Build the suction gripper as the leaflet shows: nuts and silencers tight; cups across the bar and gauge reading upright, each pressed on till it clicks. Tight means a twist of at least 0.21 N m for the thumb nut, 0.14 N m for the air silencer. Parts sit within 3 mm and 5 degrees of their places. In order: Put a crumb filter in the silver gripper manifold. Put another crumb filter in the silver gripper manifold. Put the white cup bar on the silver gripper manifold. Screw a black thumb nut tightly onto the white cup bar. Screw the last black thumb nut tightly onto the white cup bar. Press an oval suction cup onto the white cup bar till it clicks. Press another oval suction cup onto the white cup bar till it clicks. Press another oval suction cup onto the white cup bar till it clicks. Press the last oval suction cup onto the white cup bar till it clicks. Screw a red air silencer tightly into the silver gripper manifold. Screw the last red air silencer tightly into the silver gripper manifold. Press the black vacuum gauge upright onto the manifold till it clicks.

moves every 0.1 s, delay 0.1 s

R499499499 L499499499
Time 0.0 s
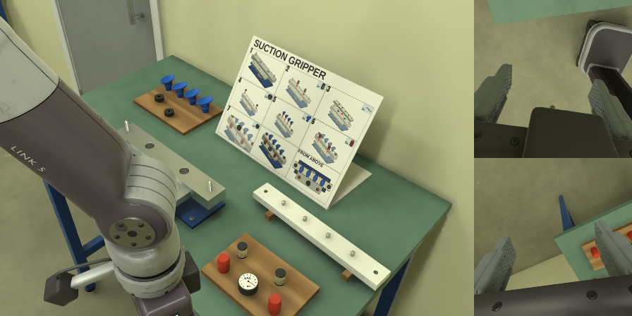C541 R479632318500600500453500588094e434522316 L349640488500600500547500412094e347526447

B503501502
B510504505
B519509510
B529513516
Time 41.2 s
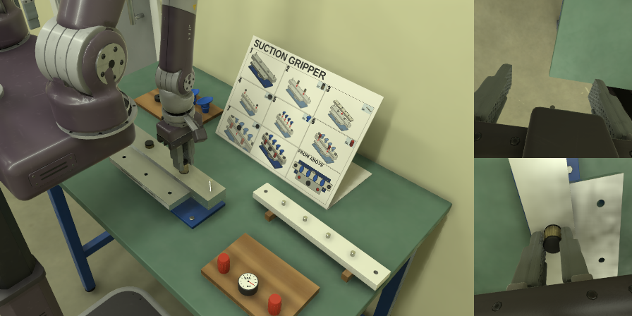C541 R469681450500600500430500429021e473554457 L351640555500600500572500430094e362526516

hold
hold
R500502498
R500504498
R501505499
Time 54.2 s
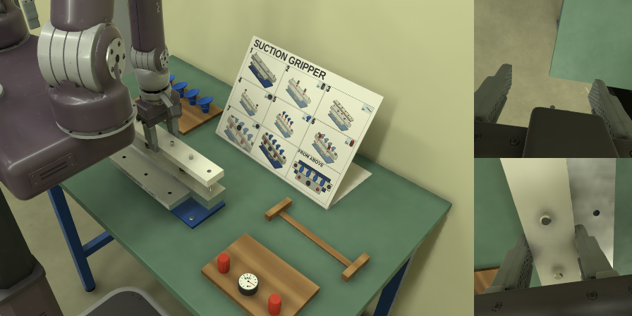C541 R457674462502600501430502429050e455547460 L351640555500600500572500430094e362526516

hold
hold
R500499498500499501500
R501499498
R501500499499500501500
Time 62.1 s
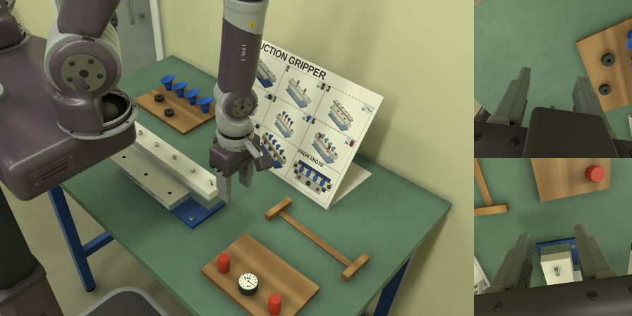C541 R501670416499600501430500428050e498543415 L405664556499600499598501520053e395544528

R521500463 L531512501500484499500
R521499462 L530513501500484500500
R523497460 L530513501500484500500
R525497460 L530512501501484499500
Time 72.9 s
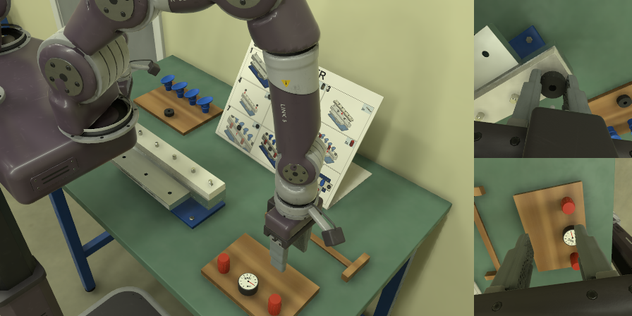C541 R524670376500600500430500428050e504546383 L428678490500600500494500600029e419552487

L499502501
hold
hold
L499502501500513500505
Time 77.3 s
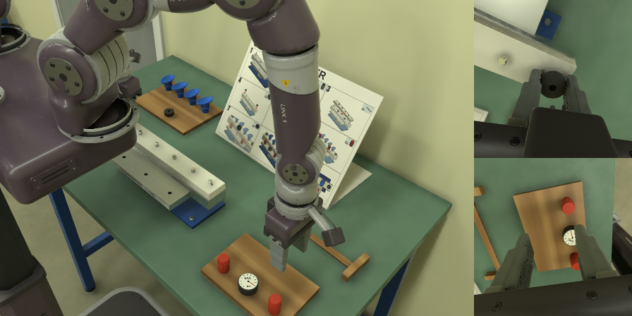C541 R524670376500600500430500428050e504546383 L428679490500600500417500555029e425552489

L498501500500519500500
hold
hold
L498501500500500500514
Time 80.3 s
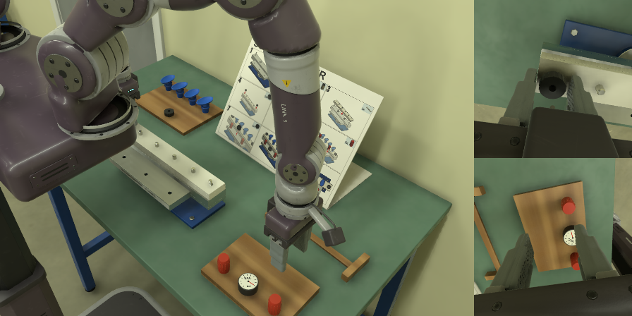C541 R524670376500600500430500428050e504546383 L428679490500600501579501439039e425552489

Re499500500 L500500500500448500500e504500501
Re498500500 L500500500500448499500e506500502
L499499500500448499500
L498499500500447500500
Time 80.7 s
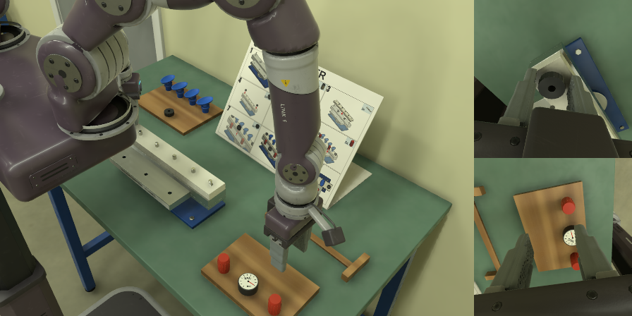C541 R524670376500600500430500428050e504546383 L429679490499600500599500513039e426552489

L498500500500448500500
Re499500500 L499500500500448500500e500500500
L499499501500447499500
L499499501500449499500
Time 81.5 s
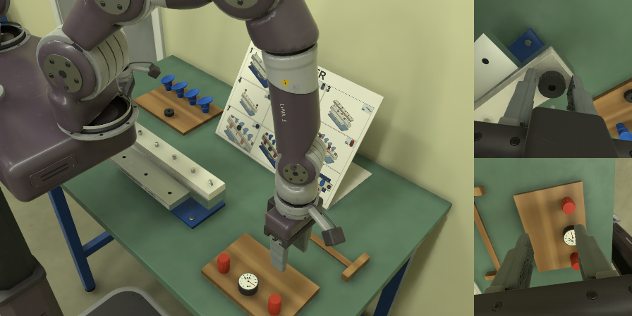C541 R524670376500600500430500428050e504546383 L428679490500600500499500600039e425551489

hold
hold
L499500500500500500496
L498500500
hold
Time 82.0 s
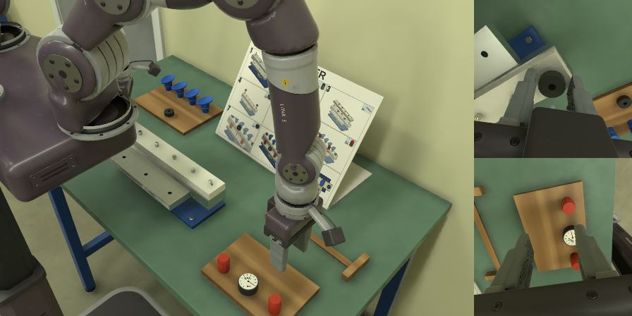C541 R524670376500600500430500428050e504546383 L428679490499600500494500600039e425551489

hold
L499499500
L499499500500500500496
hold
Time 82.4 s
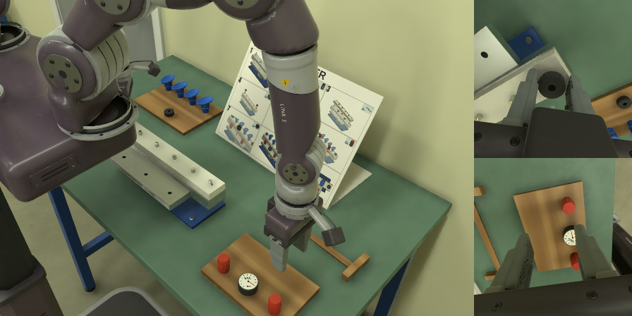C541 R524670376500600500430500428050e504546383 L428679490499600500494500600031e425551489

L499500500500500499496
hold
L499500500500500500496
hold
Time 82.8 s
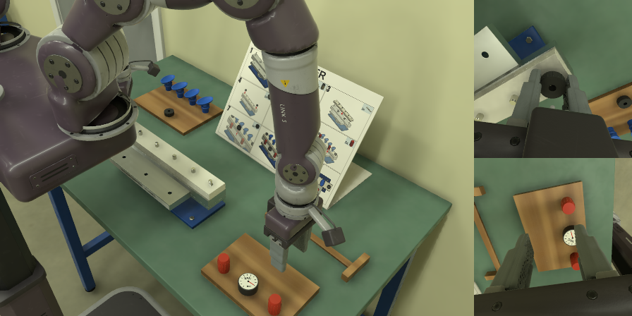C541 R524670376500600500430500428050e504546383 L428678490500600500494500600030e425551489

L499500500500500500496
hold
hold
L499500500500500500505
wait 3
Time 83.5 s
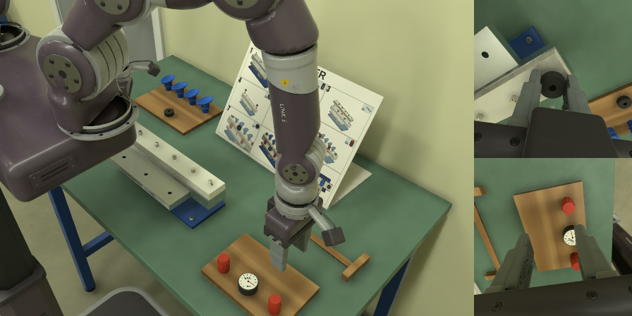C541 R524670376500600500430500428050e504546383 L428678490499600500494500600029e425551489

L499500500500514500500
L499500500500528500500
L499500500500540500500
L499500500500548500500
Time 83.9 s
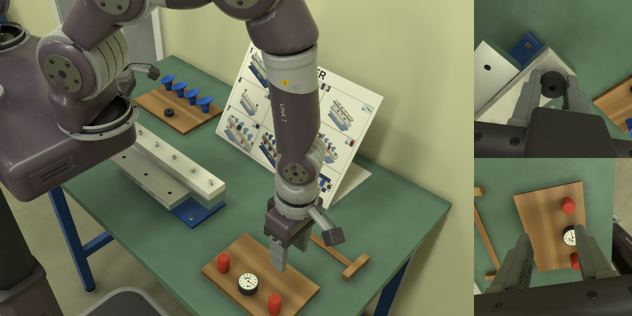C541 R524670376500600500430500428050e504546383 L428679490499600500530500595029e425551489

L499500500500551500500
L499500499500552500500
L499500499500552500500
L499500499499552500500
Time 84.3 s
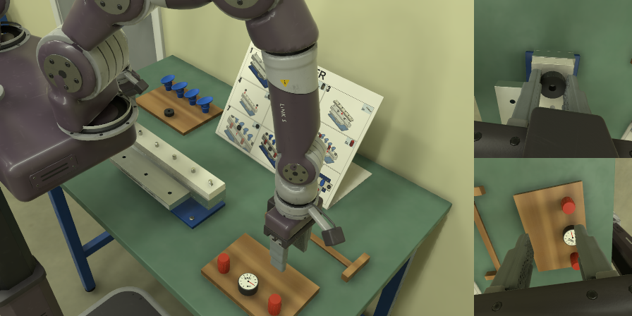C541 R524670377500600500430500428050e504546383 L428679490499600501588500547029e426551489

L499500499499553500500
L499500499500553500500
L499500499500552500500
L499501499499552500500
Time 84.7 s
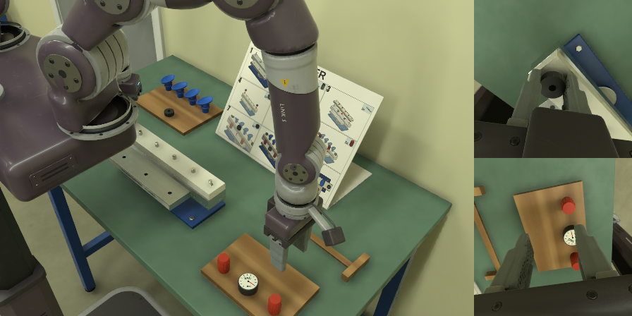C541 R524670376500600500430500428050e504546383 L428679490500600501598501480029e426551489

L499500499499553500500
L499500499500553500500
L499500499500552500500
L499500499500552500500
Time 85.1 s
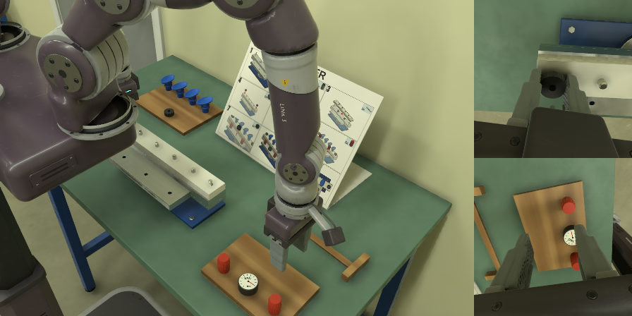C541 R524670377500600500430500428050e504546383 L428679490500600501554501416029e427551489

L499500500500552500500
L499500500500553500500
L499500500500553500500
L499500500500552500500
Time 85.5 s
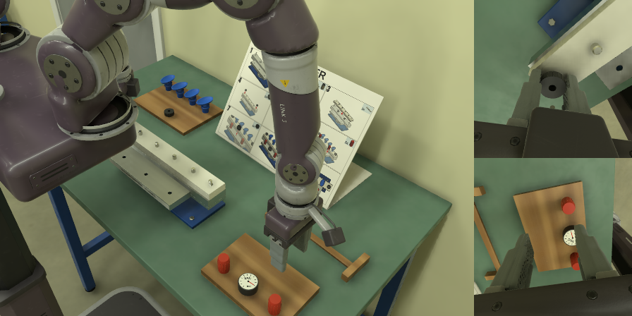C541 R524670376500600500430500428050e504546383 L428679490500600500479501402029e427551490

L499500500500552500500
L499500500500552500500
L499500500500552500500
L499500500500552500500
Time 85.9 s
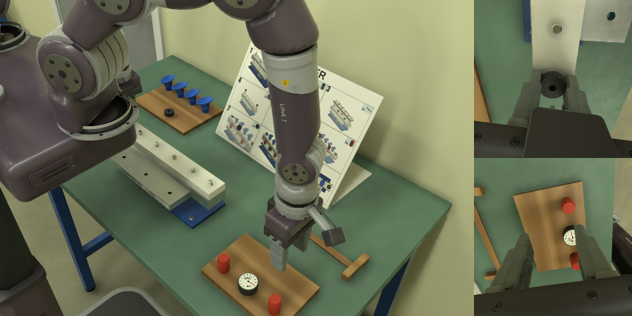C541 R524670376500600500430500428050e504546383 L428679490501600500411500455029e427552490

L499500500500552500500
L499500500500552500500
L499500501500552500500
L499500501500551500500
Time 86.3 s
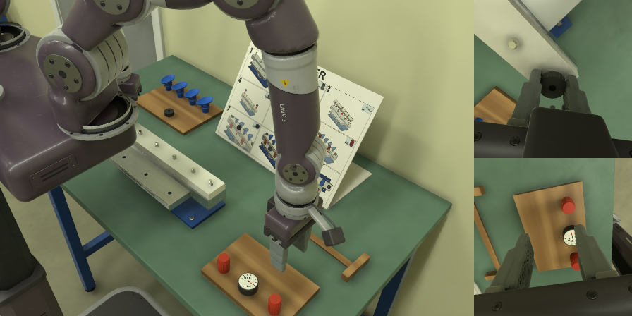C541 R524670376500600500430500428050e504546383 L428679490500600500402500521029e427552490

L499500501500544500500
L499500501500534500500
L499500501500519500500
hold
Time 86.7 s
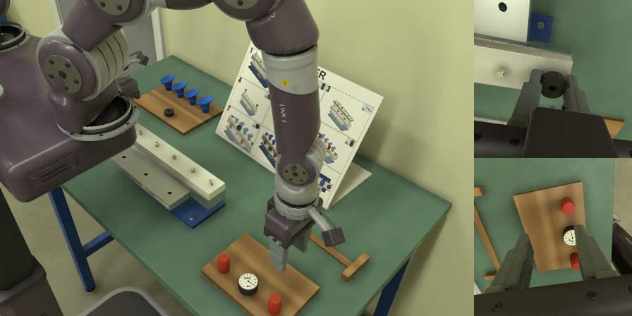C541 R524670376500600500430500428050e504546383 L428679490500600499431500572029e426552490

hold
L499500501500500500514
L499500501500500500510
L499500500
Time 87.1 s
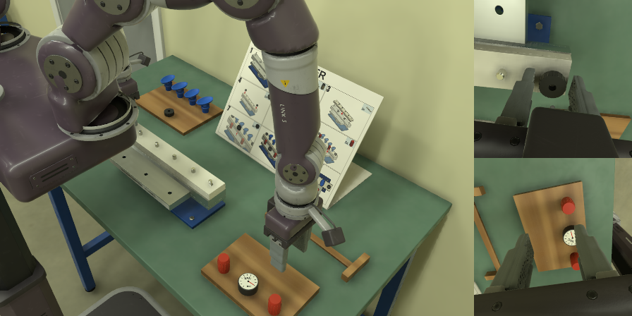C541 R524670376500600500430500428050e504546383 L428679490500600499433501574043e426552490

hold
L499499500500497500500
L499499500500486500500
L499500500500474500500
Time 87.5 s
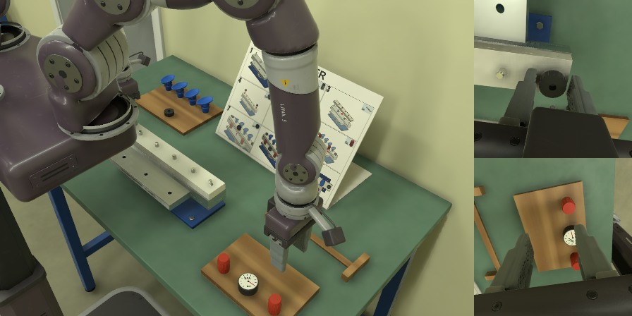C541 R524670376500600500430500428050e504546383 L428679491500600499429500571039e426552490

L499500500501461500500
L498500500501452500500
L498500500500448500500
L498499500500448499500
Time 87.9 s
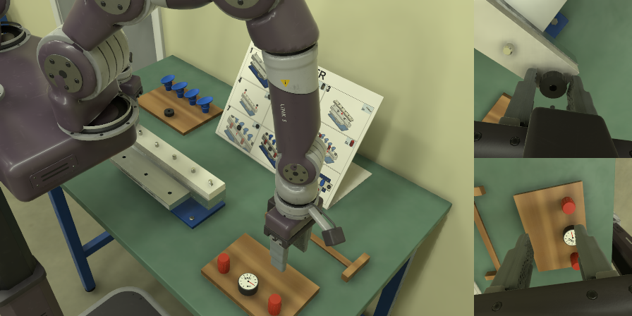C541 R524670377500600500430500428050e504546383 L428679490500600500401500517039e426552490

L498499500500448499500
L499500500500448500500
L499500500500448500500
Re499500500 L499499499500448500500e503500500
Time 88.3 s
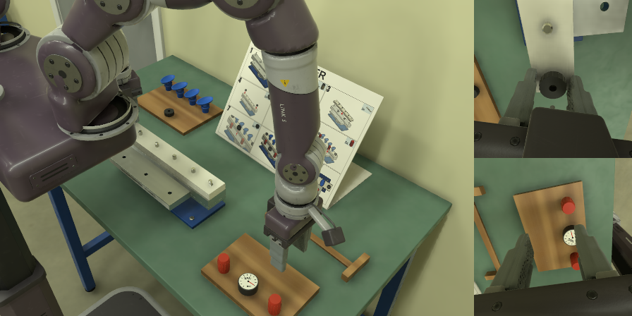C541 R524670376500600500430500428050e504546383 L428679490500600500418501442039e426552489

L499499500499448500500
L498500500499447500500
L498500500500447500500
L499499500500448500500
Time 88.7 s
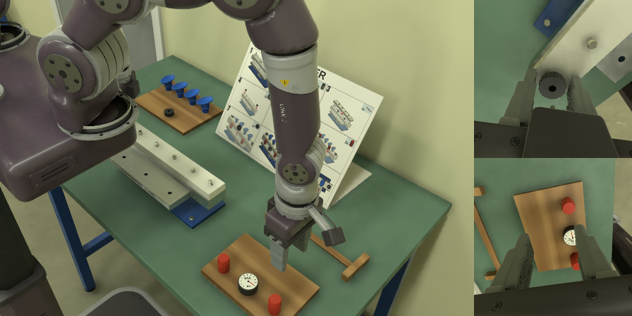C541 R524670376500600500430500428050e503546383 L428679490500600500484500401039e426552490

L499499500500448500500
L499500500500448500500
L498500499500448500500
L498500500500448500500
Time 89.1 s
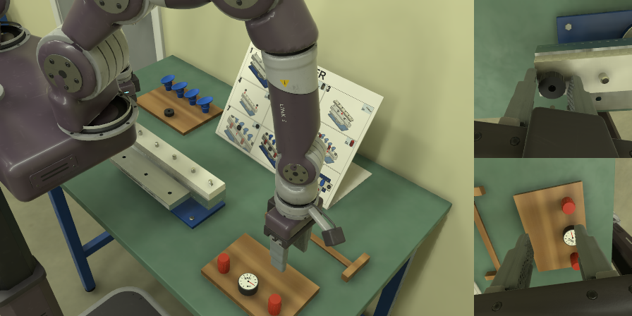C541 R524670376500600500430500428050e504546383 L428679489500600500566501425039e427552489

L499500500500448500500
L499499500500448499500
L499499500500448499500
L499499500500448500500
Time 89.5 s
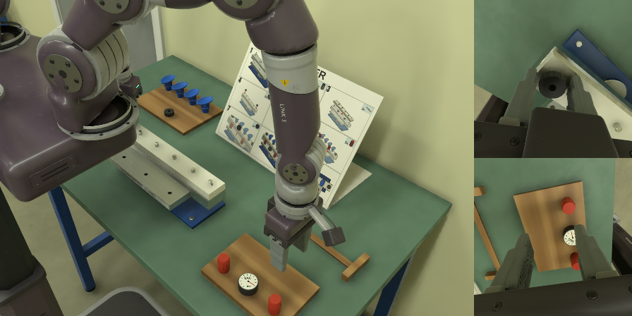C541 R524670376500600500430500428050e504546383 L428679489500600500599500484039e426552489

L499500500500447500500
L499500500500447500500
L499499501500448500500
L498499501500448500500
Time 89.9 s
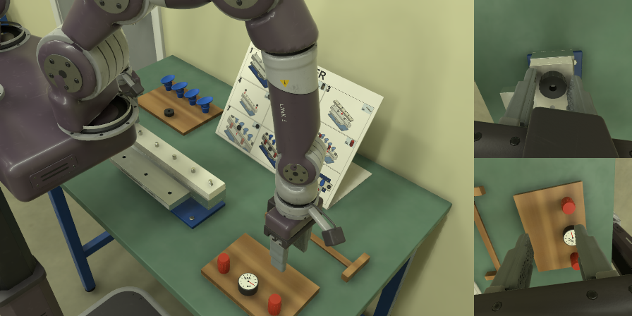C541 R524670376500600500430500428050e504546383 L428679490499600500581501559039e426552489

L498499500500448499500
L499500500500449499500
L499500500500456500500
L499499500500466500500
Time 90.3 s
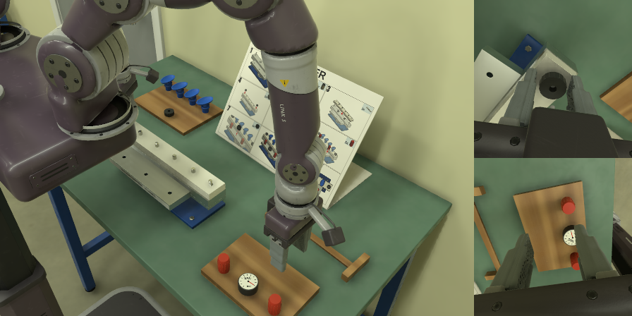C541 R524670376500600500430500428050e504546383 L428679490500600499510501599039e426552490

L499499500500481500500
hold
hold
L499500500500501500496
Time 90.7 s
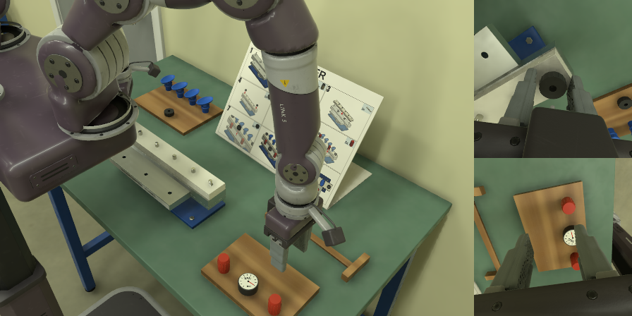C541 R524670376500600500430500428050e504546383 L428679490500600499494501600039e426552490

Le496500498
Re503500500 L499499500500500500496e495500498
L498499500500500500496
L499499501500500500496
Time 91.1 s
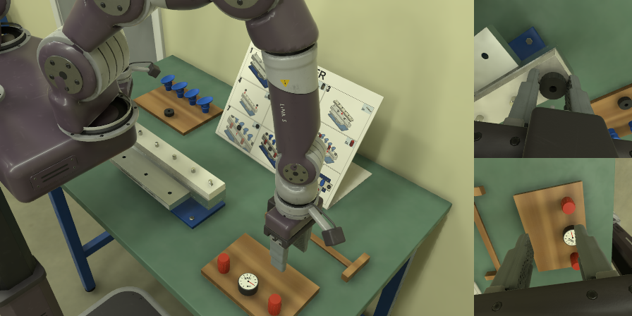C541 R524670376500600500430500428050e504546383 L428679490500600499494501600031e425552489

L499500500500500500496
L499499500500500499496
hold
hold
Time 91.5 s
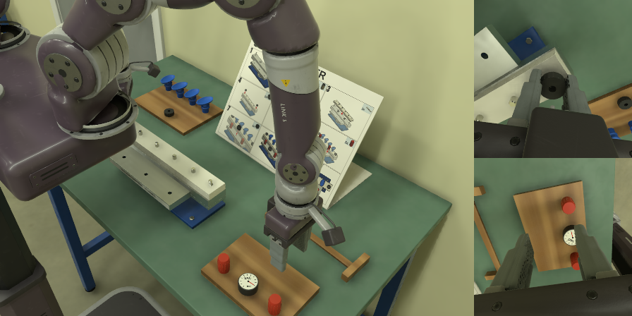C541 R524670377500600500430500428050e504546383 L428679490500600499494501600029e425552489

hold
L499500500500511500506
L499500500500523500500
Re499500500 L499499500500534500500e501500499
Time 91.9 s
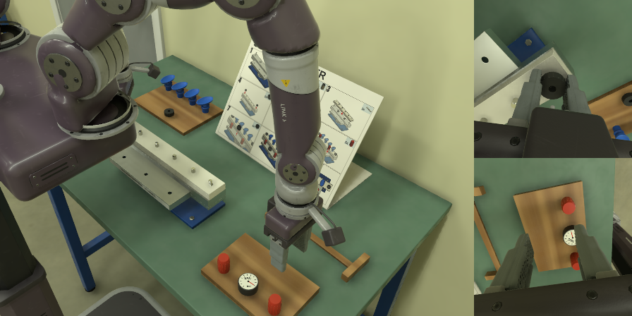C541 R524670376500600500430500428050e504546383 L428679490500600499505501600029e425552489

L499499500500541500500
L499499500500544500500
L499499500500544500500
Re499500500 L499499500500544500500e503500500
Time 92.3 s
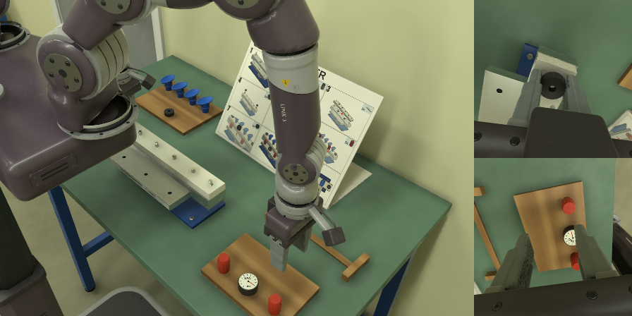C541 R524670376500600500430500428050e504546383 L428679490499600500568501574029e424552489

L499499500500543500500
L499499499500536500500
L499500499500528500500
L499500499499516500500
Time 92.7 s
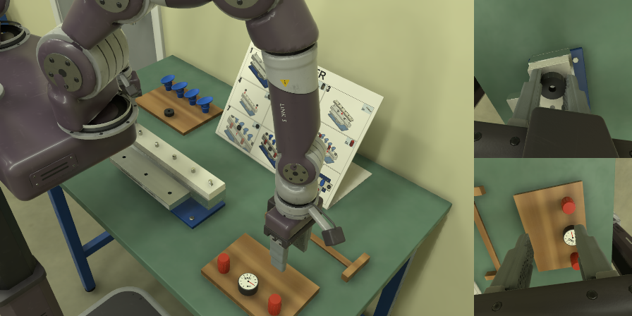C541 R524670377500600500430500428050e504546383 L428679490499600501595500532029e426552489

hold
hold
L499499499500500500500
hold
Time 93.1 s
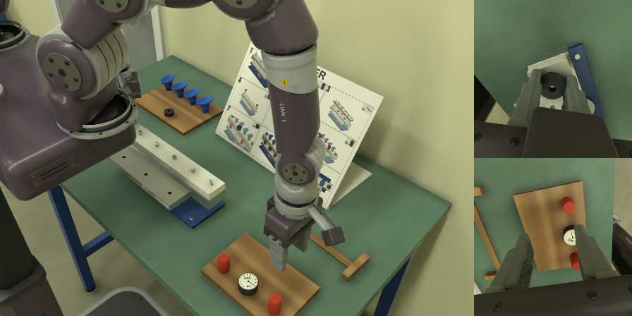C541 R524670377500600500430500428050e504546383 L428679490499600500597501523029e426552489

hold
L499500499500511500500
L499500499500523500500
L499499499500533500500
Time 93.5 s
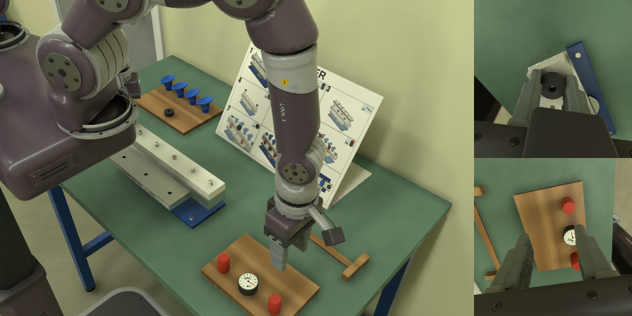C541 R524670377500600500430500428050e504546383 L428679490499600500599501511029e426552489

L499499499499540500500
L499499499499543500500
L499499499500544500500
L499499499500544499500
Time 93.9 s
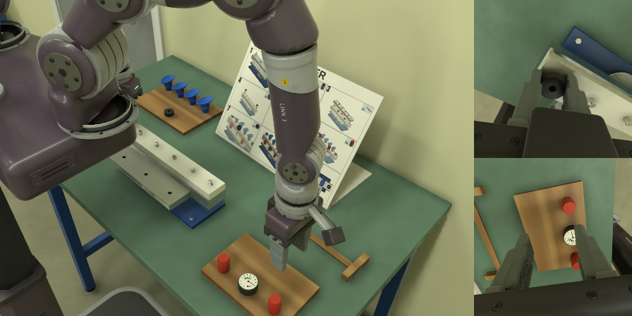C541 R524670377500600500430500428050e504546383 L428679490499600500588501453029e426552489

L499499499500543500500
L499499499500537500500
L499499499500528500500
L499499499500516500500
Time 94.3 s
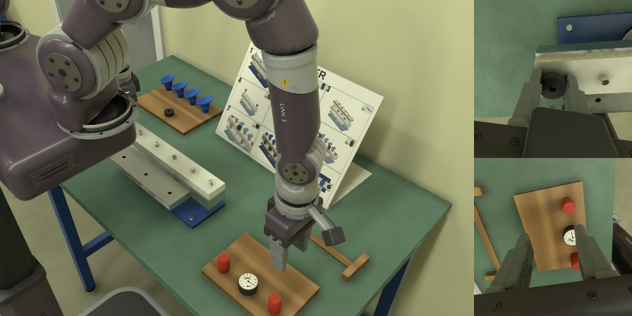C541 R524670377500600500430500428050e504546383 L428679490500600501547501412029e426552489

hold
hold
L499499500499511500500
L499499500499523500500
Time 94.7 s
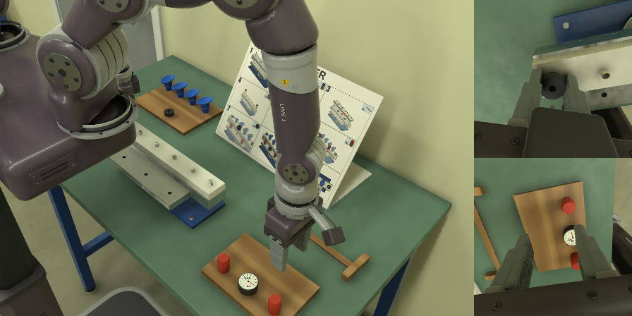C541 R524670377500600500430500428050e504546383 L428679490500600501537501407029e427552489

L499499500500533500500
L499499500500540500500
L499499500500544499500
L499499500500544499500
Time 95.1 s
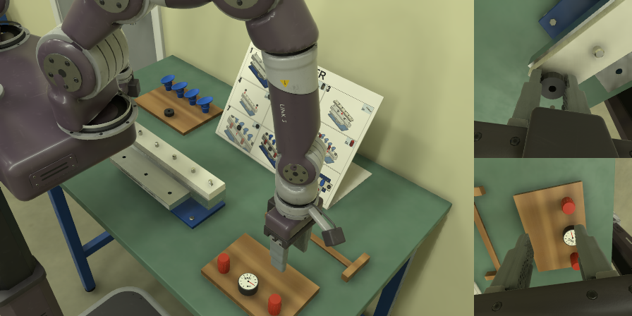C541 R524670376500600500430500428050e504546383 L428679490500600500485500401029e427552489

L499499500500543500500
L499499500500543500500
L499499500500537500500
L498499500500528500500
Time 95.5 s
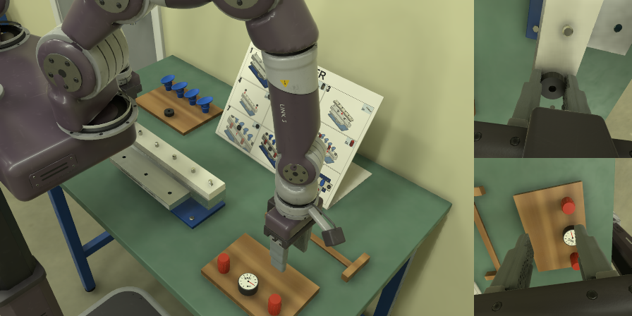C541 R524670376500600500430500428050e504546383 L428679490500600500428500430028e427552490

L498499500500515500500
L498499500500505500500
hold
hold
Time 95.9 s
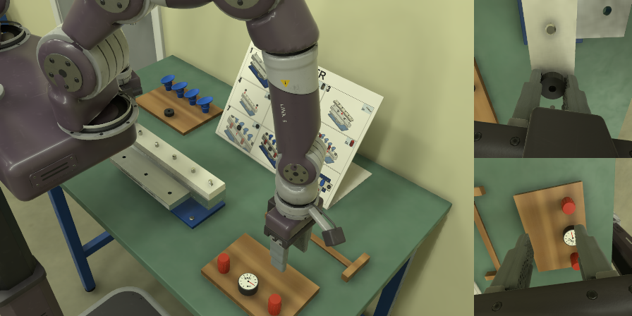C541 R524670376500600500430500428050e504546383 L428679490500600500416500446028e426552490

L498500500500511500500
L498500500500523500500
L498500500500534500500
L499500501500541500500
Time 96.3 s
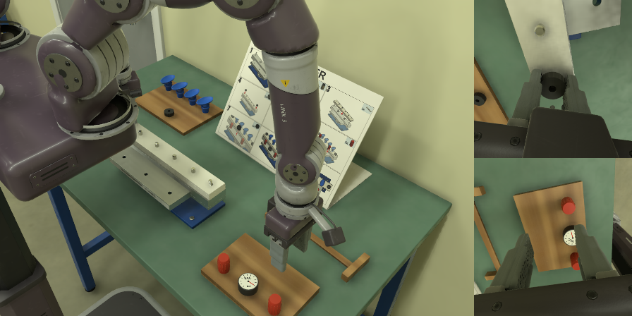C541 R524670376500600500430500428050e504546383 L428679490500600500406500467028e426552490

L499500501500543500500
L499500501500544500500
L499500500500544500500
L499500500500543500500
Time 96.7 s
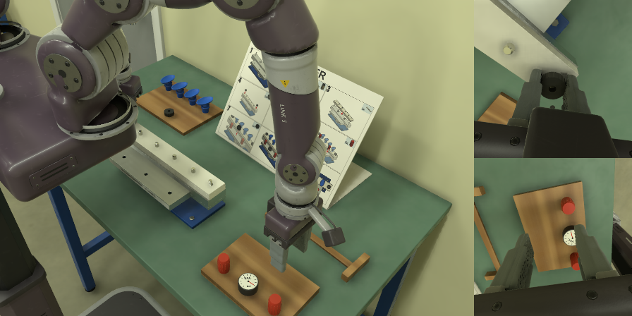C541 R524670376500600500430500428050e504546383 L428679490500600500405500531028e426552490

L499500500500537500500
L499500500500528500500e497501498
L499500500500516500500
hold
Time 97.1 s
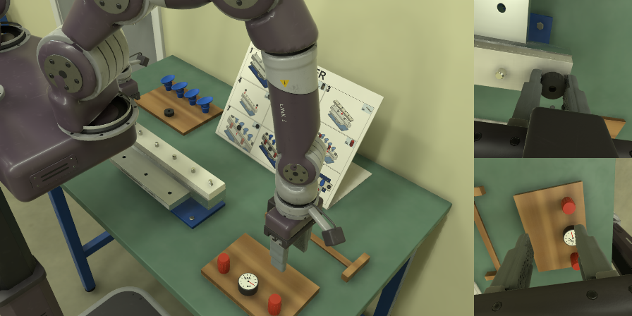C541 R524670376500600500430500428050e503546383 L428679490500600500432500573028e425552489

hold
hold
L499500500500500500514
L499500500500500500511
hold
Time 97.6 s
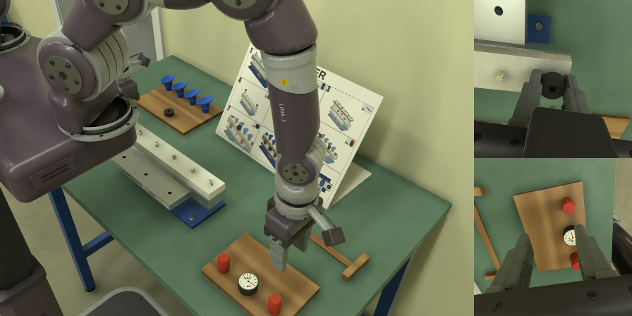C541 R524670376500600500430500428050e503546383 L428679490500600500433500574037e425552489

hold
hold
hold
L499500500500497500500
L499499500500486500500
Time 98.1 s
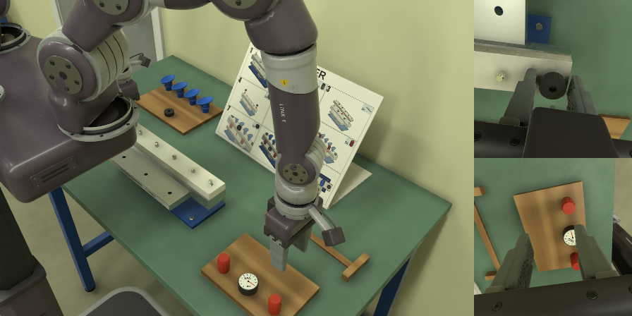C541 R524670376500600500430500428050e503546383 L428680490500600500432500573039e426552489

L498499500500474499500
L498499501500461499500
L498500501500452500500
L499500500500448500500
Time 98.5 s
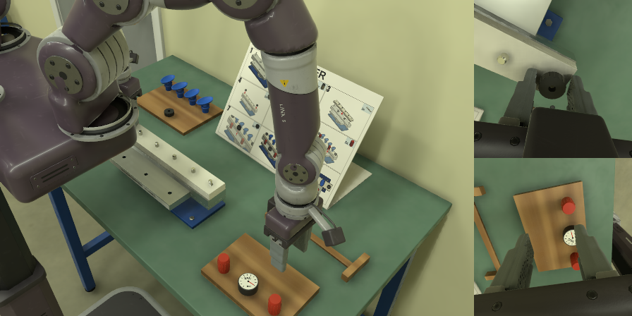C541 R524670376500600500430500428050e503546383 L428679490501600500407501536039e425552490

L499499500500448500500
L499499500500448500500
L498500500500448500500
L498500500500448500500
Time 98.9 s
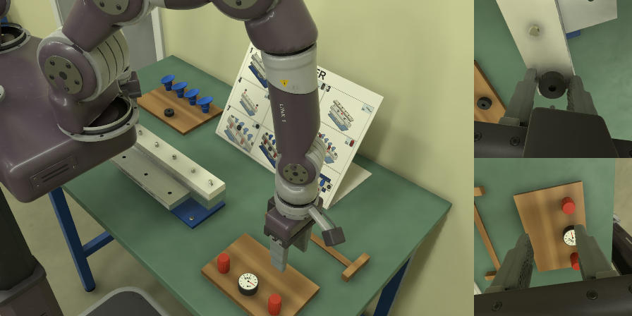C541 R524670376500600500430500428050e503546383 L427679490500600500409500459039e426552490

L499499500500448500500
L499499500500448500500
L498499500500448500500
L498499500500447500500e501500501
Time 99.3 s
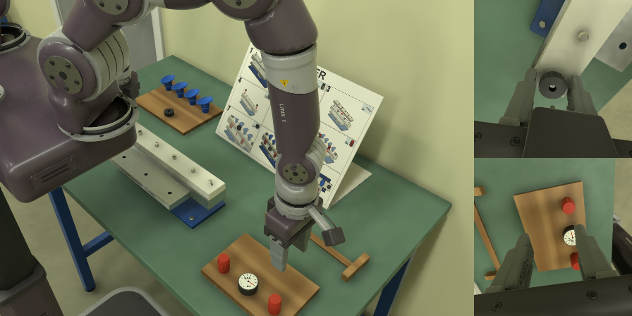C541 R524670376500600500430500428050e503546383 L427679490500600501464501407039e426552489

L499499500500448499500
L500500500500448499500
L499500500500448500500
Re499500500 L499499500499448500500e501500500
